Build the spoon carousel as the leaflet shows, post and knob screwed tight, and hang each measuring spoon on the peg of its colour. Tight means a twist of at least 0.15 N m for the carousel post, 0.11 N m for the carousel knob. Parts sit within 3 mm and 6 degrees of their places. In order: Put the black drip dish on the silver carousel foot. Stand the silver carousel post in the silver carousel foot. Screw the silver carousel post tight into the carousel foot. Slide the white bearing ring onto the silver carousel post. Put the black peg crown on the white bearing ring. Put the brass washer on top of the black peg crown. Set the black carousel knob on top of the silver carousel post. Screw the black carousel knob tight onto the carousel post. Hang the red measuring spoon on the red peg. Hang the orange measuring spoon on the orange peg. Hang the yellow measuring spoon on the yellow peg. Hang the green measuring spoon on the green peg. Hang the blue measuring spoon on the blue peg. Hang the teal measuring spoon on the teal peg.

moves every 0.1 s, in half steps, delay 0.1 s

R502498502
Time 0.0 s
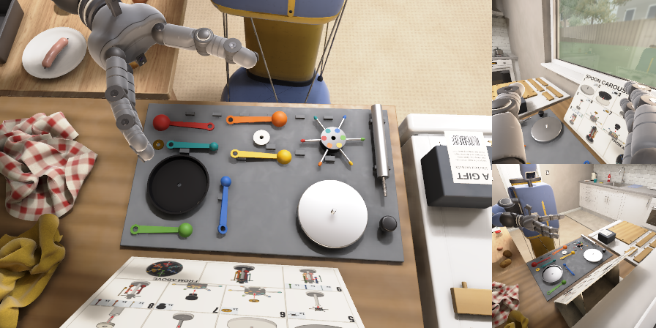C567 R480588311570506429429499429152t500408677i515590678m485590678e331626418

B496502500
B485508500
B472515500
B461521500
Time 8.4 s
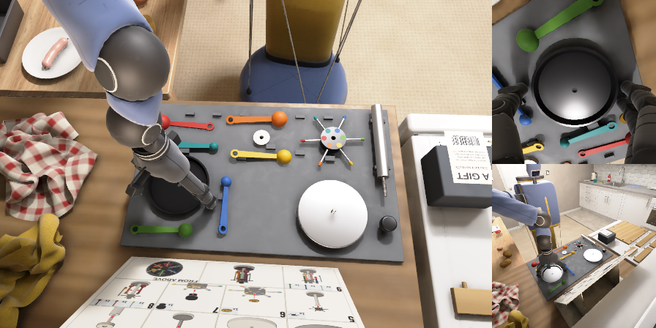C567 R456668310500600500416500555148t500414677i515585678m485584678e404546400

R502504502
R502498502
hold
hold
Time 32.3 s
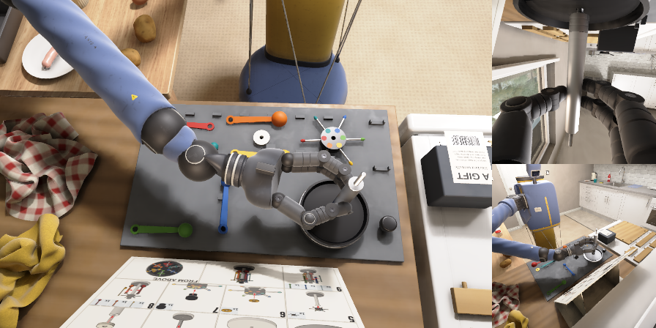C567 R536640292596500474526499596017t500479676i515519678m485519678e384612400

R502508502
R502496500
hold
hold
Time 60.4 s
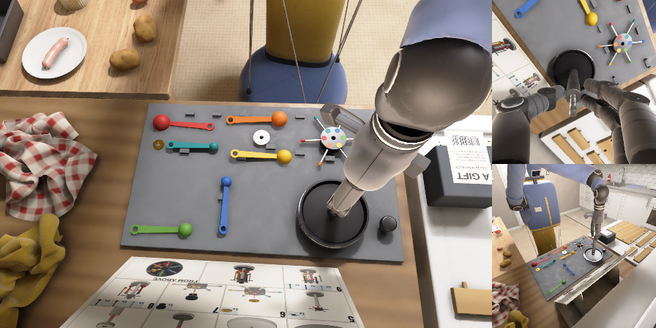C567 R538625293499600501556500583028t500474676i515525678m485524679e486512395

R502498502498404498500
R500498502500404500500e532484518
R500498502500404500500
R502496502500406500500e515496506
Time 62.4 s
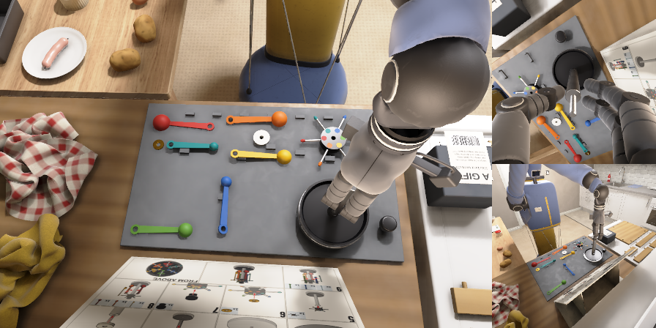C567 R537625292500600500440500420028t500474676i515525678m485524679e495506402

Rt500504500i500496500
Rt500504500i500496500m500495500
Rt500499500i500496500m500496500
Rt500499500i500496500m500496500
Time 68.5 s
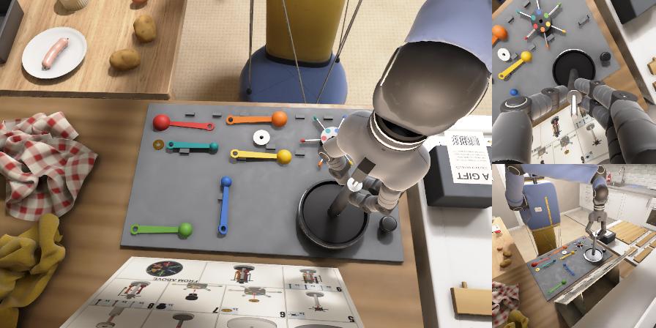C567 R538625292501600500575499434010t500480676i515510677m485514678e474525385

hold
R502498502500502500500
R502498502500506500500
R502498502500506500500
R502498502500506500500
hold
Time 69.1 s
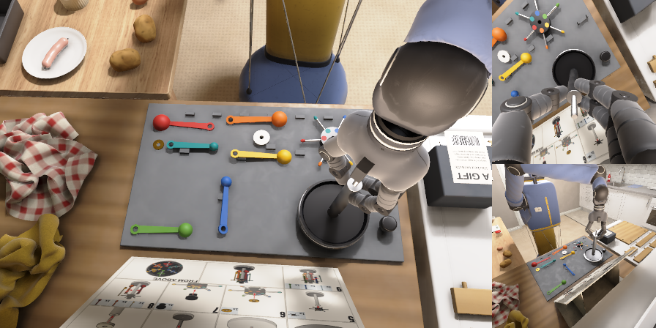C567 R538625292501600500573499431010t500480676i515510677m485514678e474526385

hold
Rt500516493i500489495m500487494
Rt500508498i500501501m500493498
Rt500481508i500525508m500520507
Rt500454509i500561507m500545507
Rt500438502i500571501m500568500
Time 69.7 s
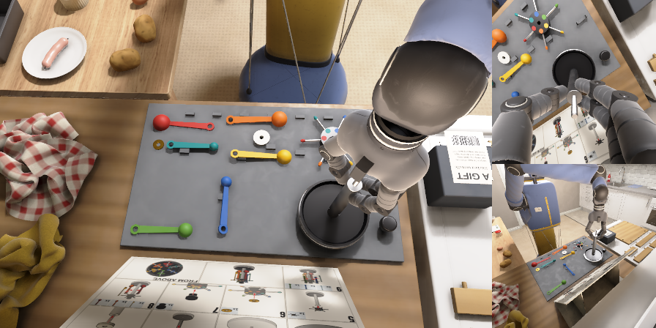C567 R538625293501600500572499430028t500472681i515522682m485523682e474526385

Rt500452496i500546497m500550497
Rt500470492i500528493m500528495
Rt500485495i500514495m500516495
Ri500510496
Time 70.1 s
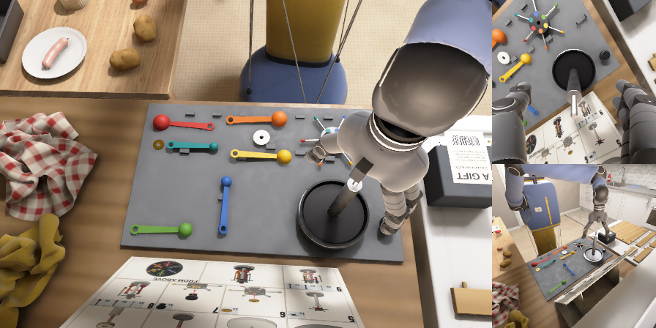C567 R538625292501600500572499430142t500415680i515580682m485580682e474526385

R502490502t500501498i500500498m500503497
R502458504t500511499i500490499m500491499e521482512
R503420508498500500500i500489499m500489499e530450535
R502392520488494497500t500512500i500489500m500489500e490430553
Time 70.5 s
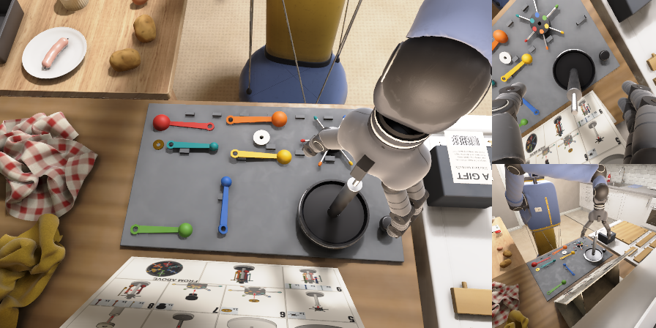C567 R538622292501600500572499430148t500413677i515584678m485584679e475524386

R498388534477488493500t500509500i500488500m500489500e432438556
R487416548471482491500t500507500i500488500m500488500e387458551
R484450552469478492500t500505500i500488500m500489500
R484466556465474494500t500506500i500488500m500489500
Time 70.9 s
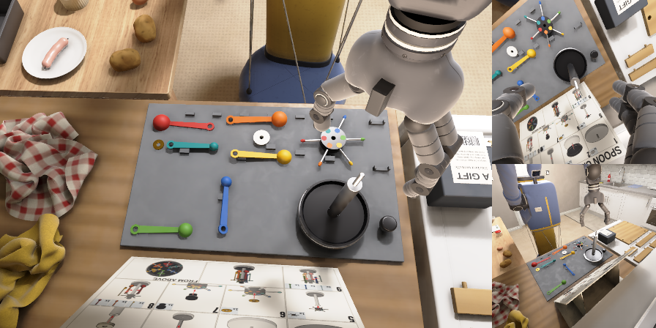C567 R537601299505599485577487438120t500426677i515569678m485570678e462509400

R482482569461466496500t500507500i500488500m500489500
R477498581458460501500t500508500i500488500m500489500e369490569
R471516584457454509500t500509500i500488500m500488500e385494569
R469528580460452517500t500509500i500488495m500488497e404502559
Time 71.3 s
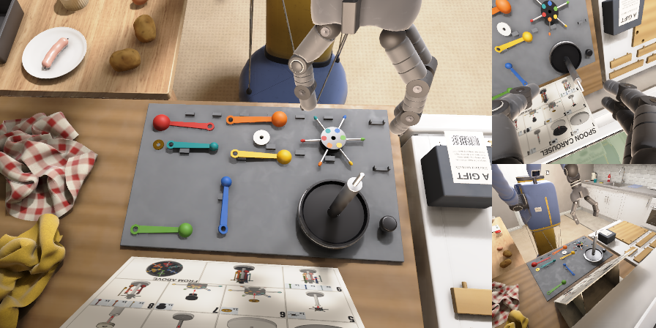C567 R533597313514590459589471465099t500434677i515555678m485556678e434505414

R468538570466450522500t500509500i500488490m500488492e423508547
R467542562473450527500t500509500i500487483m500488486e438508539
R468546556478452533500t500509500i500496493m500490485e451508530
R470546552480452537500t500511494i500497493m500496493e460510523
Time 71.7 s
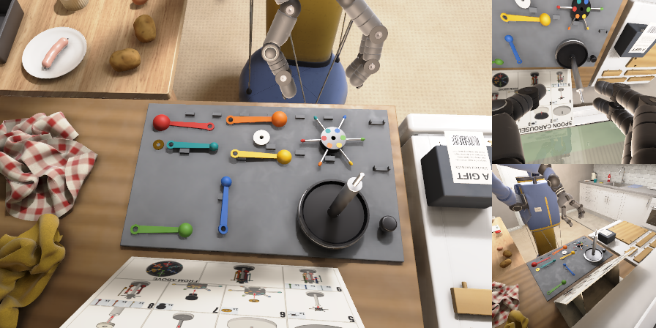C567 R525605328519579442598483509072t500445677i515538668m485540670e417504427

R469546546482452538500t500512489i500498496m500498495e468510518
R470544540486452540500t500512485m500499498e475508513
R472544535491452541500t500510491m500498497
R475542529495452543500t500507500i500495498m500495498
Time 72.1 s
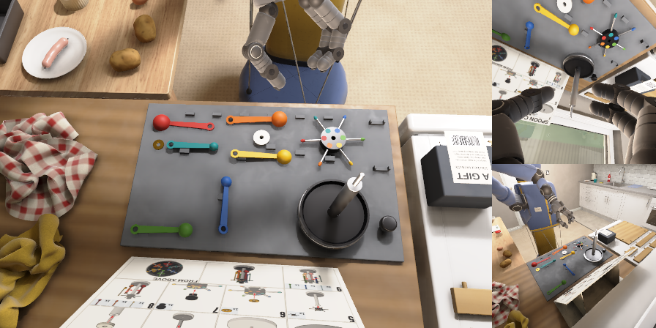C567 R518615338519576438588514545051t500460667i515534660m485534661e411505431

R476540523497452543500t500498501i500501500m500501500
R478538521499450542500t500500496i500501501m500501501e494506499
R480538516501450542500t500498496e498504498
R481534514501450540500t500500496i500501500e499506494
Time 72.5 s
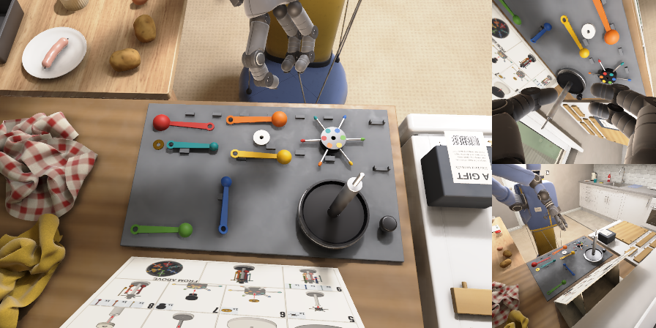C567 R512625344517580442556540572046t500464663i515533660m485533660e409507431

R483534510505448540500t500500498e501506490
R485532506506448538500e505504487
R486530504508448535500e508506485
R488528501508446535500e512504484
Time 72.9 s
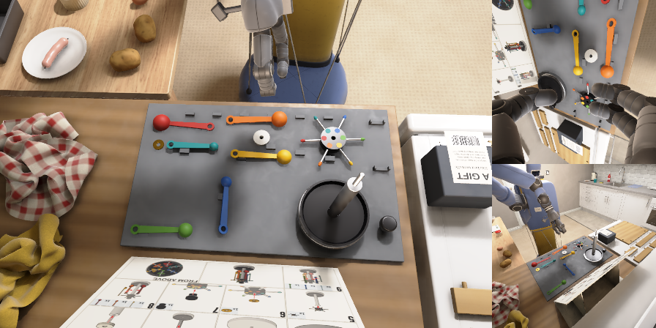C567 R507633346514586451510548587047t500465659i515534660m485534660e410507430

R490528499510446533500e516504480
R492528497512444531500e520504478
R493526495513444529500e521504475
R493526491515444526500e527504473
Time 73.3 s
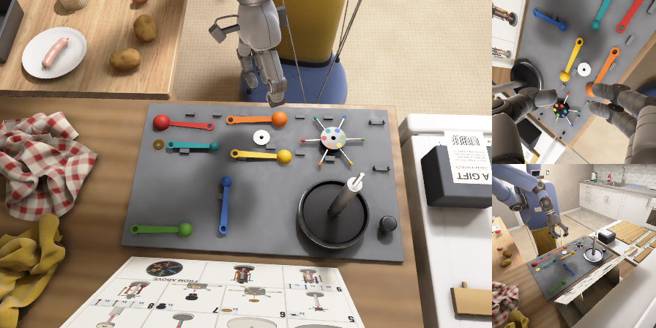C567 R504640346510592463462538584047t500465659i515534660m485534660e414507426

R493526489515442524500e518516466
R497524488517442522500e520520462
R496524486518442520500e515532454
R498526484518440518500e514538448
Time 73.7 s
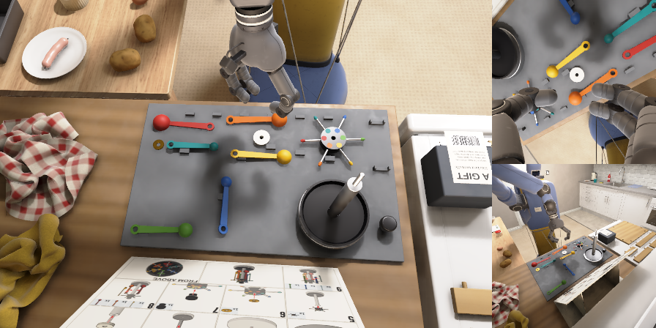C567 R502647344505597478423518561047t500465659i515534660m485534660e420509419

R500530482520440514500
R504532481519444512500e533530450
R504536485517454508500e518546448
R503536490513466505500e513540456
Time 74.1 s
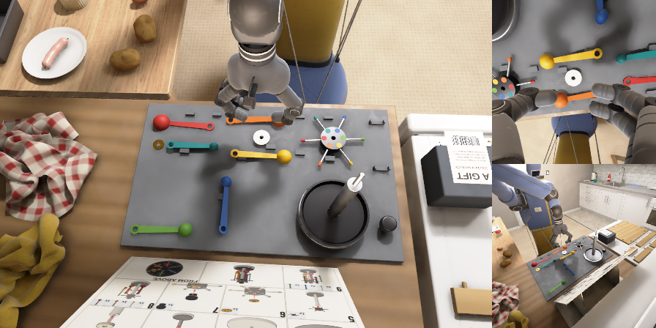C567 R502654340501600494402502522047t500465659i515534660m485534660e425516408

R503522494506482501500
hold
hold
hold
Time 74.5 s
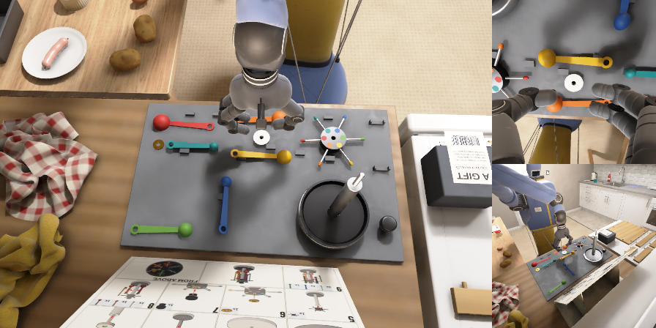C567 R502659338500600501400500506047t500465659i515534660m485534660e427521402

R502522500
R502546498
R502550498
R502540500
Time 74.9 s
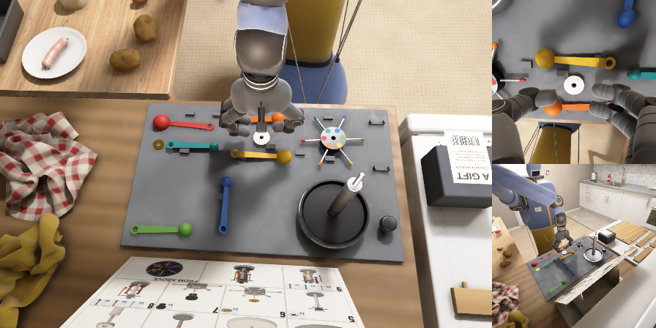C567 R502664338500600500400500506047t500465659i515534660m485534660e427524400

R502528504
R502516502
R502506502
hold
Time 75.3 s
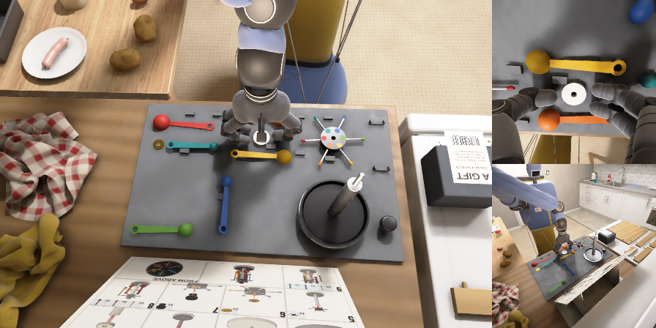C567 R502671338500600500400500506047t500465659i515534660m485534660e427528396

hold
Rt500503500i500496500m500496500
R502498502500502502500t500504500i500495500m500495500
Rm500495500
Rt500506500i500495500m500495500
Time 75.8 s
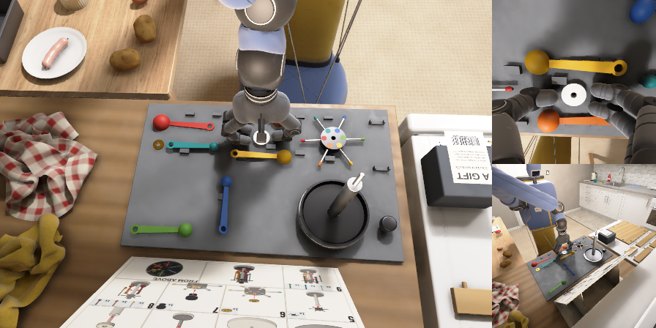C567 R502672338500600500400500507042t500467659i515531660m485531660e427528396

Ri500495500m500495500
Rt500504500i500495500m500495500
Rt500503500i500495501m500495500
Rt500503500i500495501m500495500
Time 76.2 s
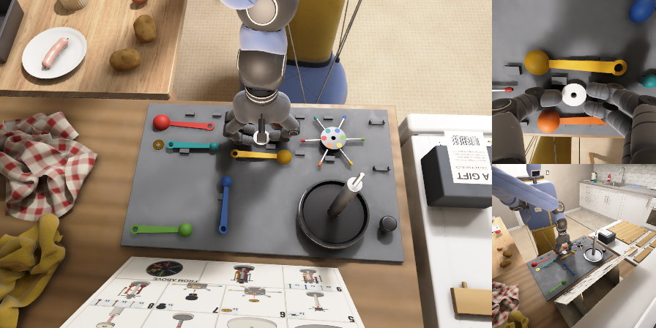C567 R502672338499600500400499507031t500472659i515526660m485525660e428528396

Rt500503500i500495500m500495500
Rt500500499i500499499m500499499
R502500502t500502498i500498498m500498498
Rt500504497i500496497m500497497
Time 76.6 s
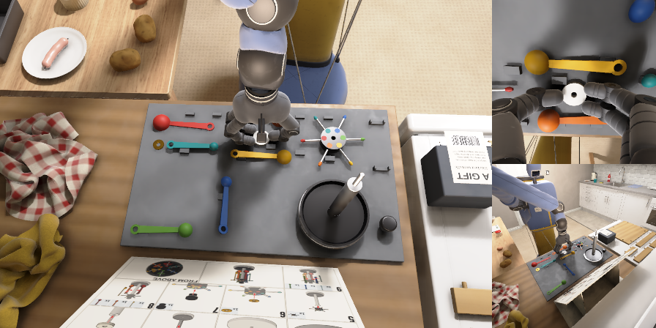C567 R502671338499600500400499507027t500473660i515523661m485522661e428528396

hold
R502494502t500505498i500495498m500495499
R502476502498498500500
R506454499496498498500e496474521
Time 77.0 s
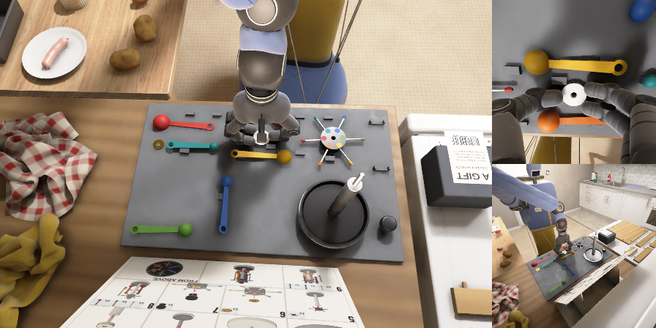C567 R502671338499600500400499507027t500473659i515523660m485522660e427528396

R515428490486498498500
R524408479473498497500
R533400468465498494500
R540400459463500492500e489460544
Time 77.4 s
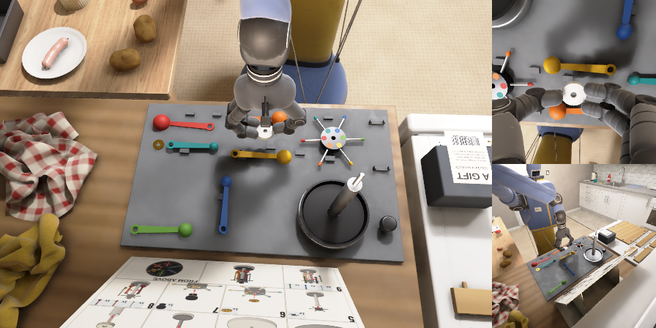C567 R505657335501599489400502505027t500473659i515523660m485522661e426520404

R547400452471500493500e508462533
R551402452483502494500e522470520
R552402448498502496500e541474503
R552406448512502501500e565478489
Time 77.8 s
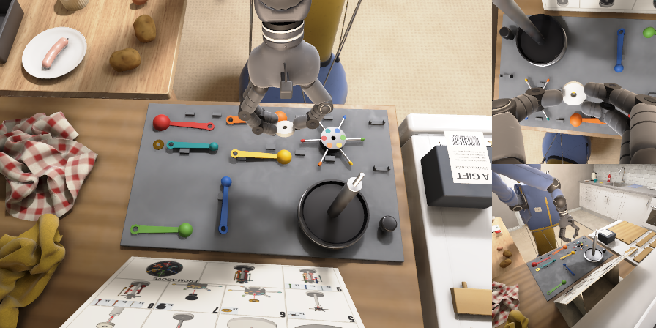C567 R514635324506595469400508505027t500473659i515523660m485522661e428511411

R560408441520502502500e594480475
R561416439527502505500e615490463
R558428441527500507500e616514444
R554444444523498507500e618532440
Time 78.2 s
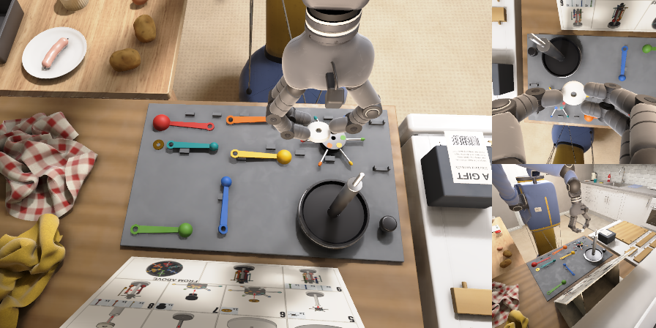C567 R526615311504598483400506507027t500473659i515523660m485521660e448506407

R548460448519498506500e625528451
R545480455515498504500e627520465
R532494466509498505500e602518476
R516500484
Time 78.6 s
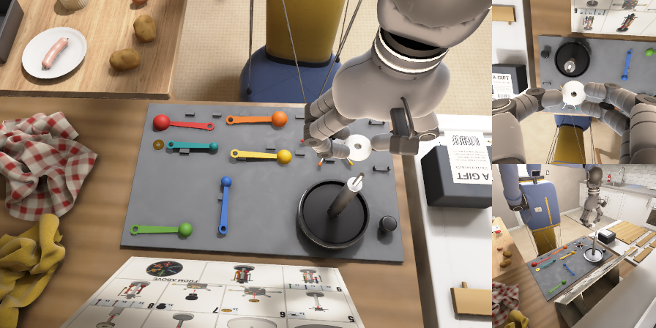C567 R536607299501600498400501506027t500473659i515523660m485521660e474510397

Rm500497498
Rt500504499i500496499m500498499
hold
hold
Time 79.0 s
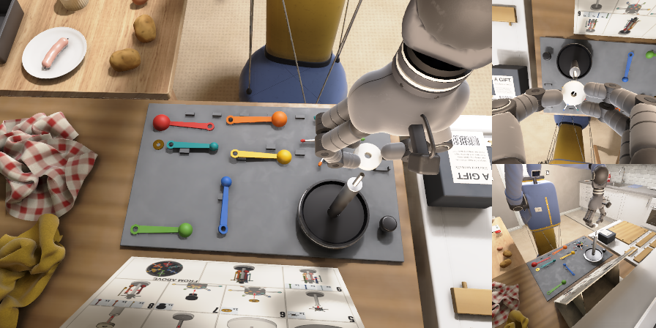C567 R538607297500600500400500506027t500473659i515523660m485521660e480512396

Rt500504498
R502500498
R501500494
R501502492
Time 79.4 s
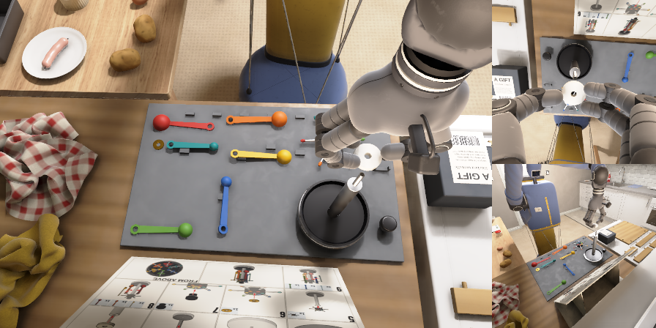C567 R538607297500600499400500506027t500473659i515523661m485521660e480512395

R503504492
R503504494
R501502494
R501504494
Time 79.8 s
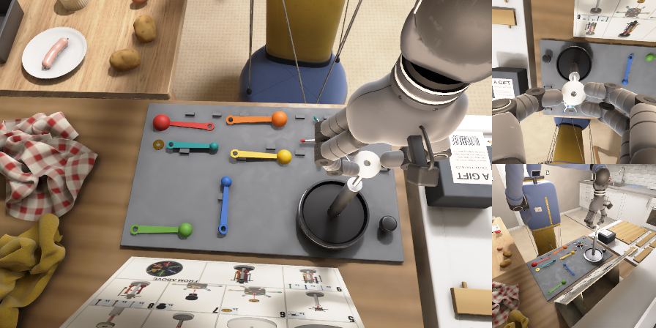C567 R538608294500600500400500506027t500473659i515523661m485521660e481513394

R502506496
R502508498
R502508498
R502508500
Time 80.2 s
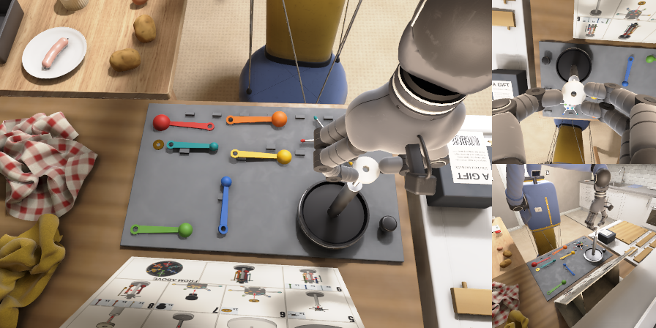C567 R538610293500600500400500506027t500473659i515523661m485521660e482514393

R502508502
R502508504
R502508502
R502508502
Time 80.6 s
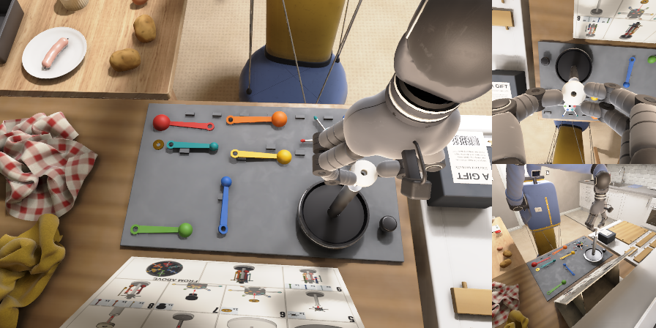C567 R538612293500600500400500506027t500473659i515523661m485521660e481515392

R502508502
R502508502
R502508502
R502508504
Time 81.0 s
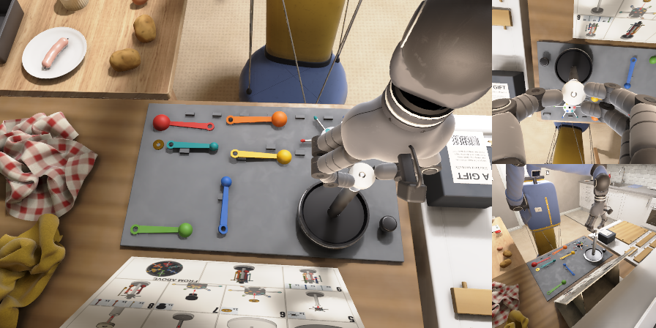C567 R538615293500600500400500506027t500473659i515523661m485521660e480517391

R502508504
R502508502
R502510502
R502510502
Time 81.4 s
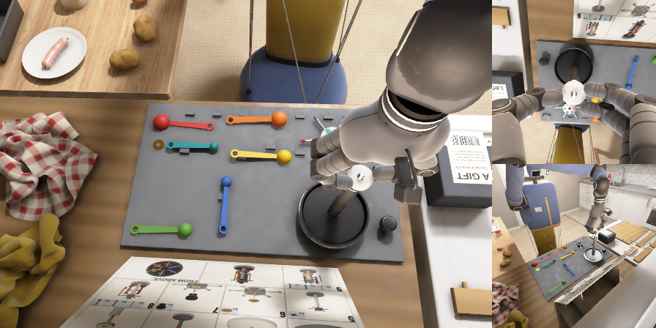C567 R538617293500600499400500506027t500473659i515523661m485521660e479518391

R502508502
R502506502
R502508504
R502508504
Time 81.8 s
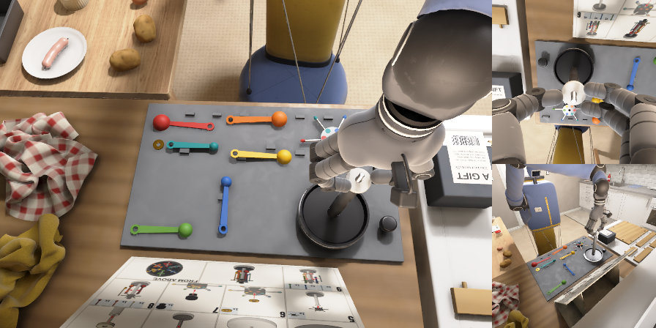C567 R538619293500600500400500506027t500473659i515523661m485521660e479518390

R502508502
R502508500
R502508502
R502508502
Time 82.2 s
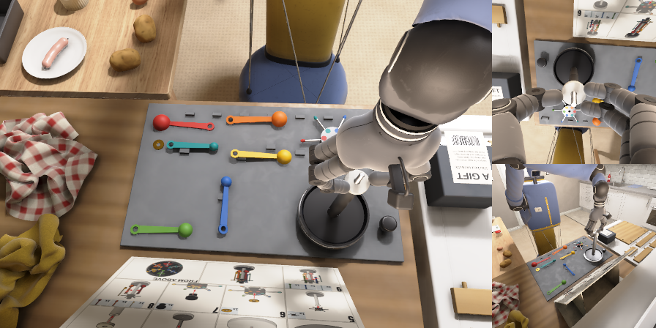C567 R538621293500600500400500506027t500473659i515523661m485521660e478519389

R502508502
R502506502
Ri500495498
Rt500505498i500494497
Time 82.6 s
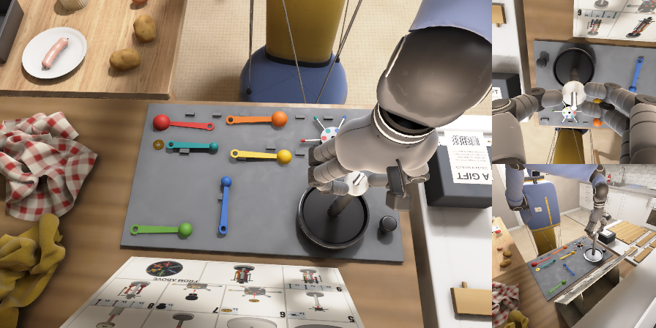C567 R538623293500600499400500506027t500473658i515523661m485521660e477520389

Rm500497498
Rt500505499m500497499
Rt500499505i500501504m500504505
Rt500481516i500522516m500524517
Rt500454521i500549520m500551520
Rt500443513i500559512m500560511
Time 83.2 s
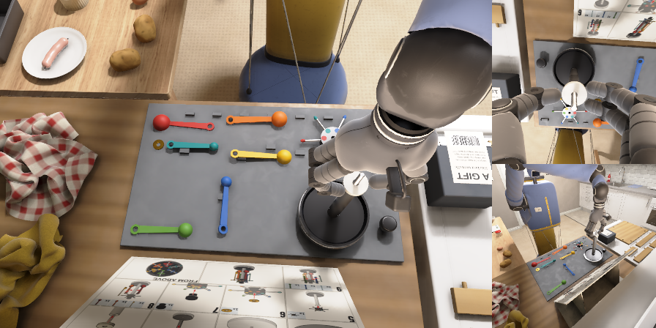C567 R538623293500600499400500506049t500463670i515535672m485535672e477520389

Rt500456503i500541503m500541502
hold
Rt500491498i500510498m500509498
hold
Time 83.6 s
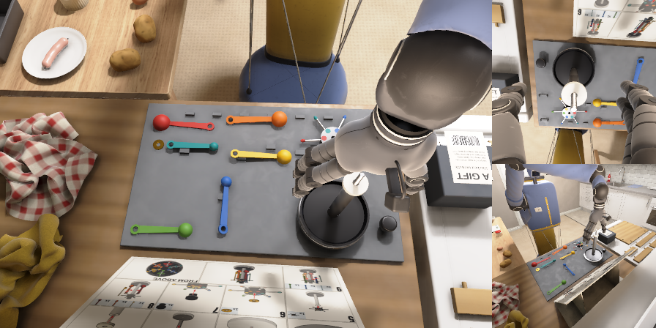C567 R538623293500600499400500506152t500411678i515586680m485585679e477520389

R502496504t500502499i500499499m500499499
R501476510498502500500t500511499i500489499m500489499
R500458520494504501500t500511500m500489500
R499478544484506500500t500511499i500490499m500489499
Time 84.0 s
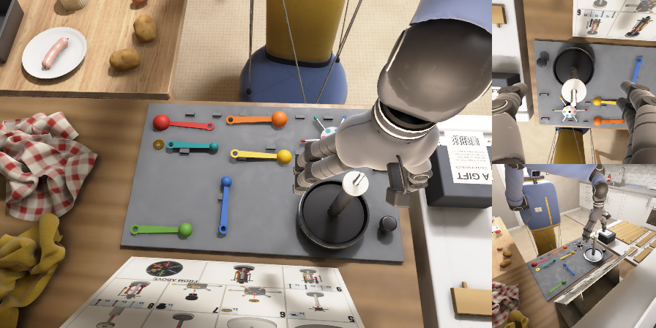C567 R537620294500600498400500507142t500416677i515582679m485581678e477519390

R500514566476508499500t500508500i500489500m500489500
R497538581473508497500t500507500i500488500m500489500
R502552588475508495500t500506500i500488500m500488500
R508562590485508494500t500506500i500488500m500488500
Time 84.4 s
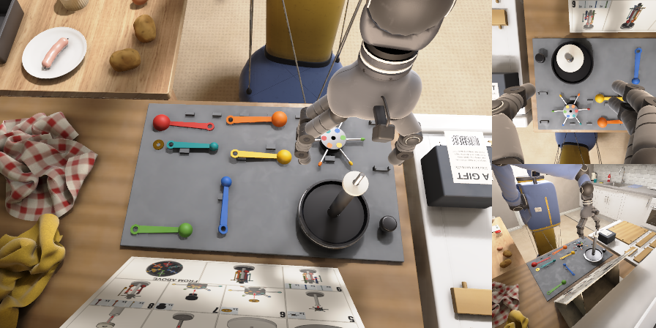C567 R537625308500598480401502513119t500427677i515568678m485568678e458515396

R515572581501506492500t500507500i500488500m500488500
R520580572515504494500t500508500i500488500m500488500e481542472
R519584562532504500500t500509500i500488500m500488500e515546458
R518580550537504504500t500509500i500489500m500489500e533550452
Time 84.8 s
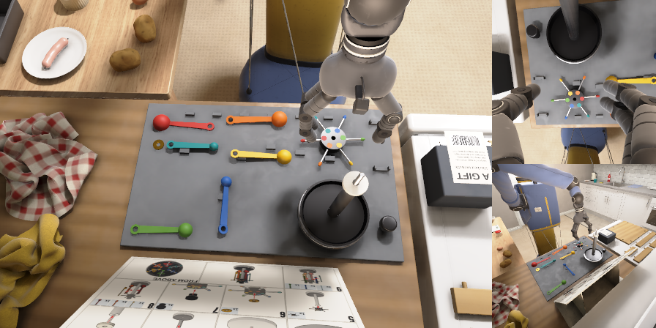C567 R540641326503599483402506517096t500435677i515554678m485553678e447520394

R512568535527502505500t500509500i500495500m500495500
R505548524515502504500t500509500i500496500m500497500
R501520512t500509500
Rt500499500i500499500
